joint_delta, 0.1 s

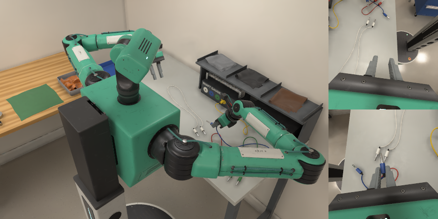R joints 84 43 -96 113 102 -51 -34, 499 -43 946, -8 59 -80, 99 12 -2, 13. L joints 100 82 -95 118 127 -78 -65, 435 318 1070, -11 -58 -81, -99 17 1, 29. Torso joints 642. Base. Camera -351 -667 1891, 49 59 -64, 76 -64 0

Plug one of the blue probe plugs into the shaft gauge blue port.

R513498492507442530622487
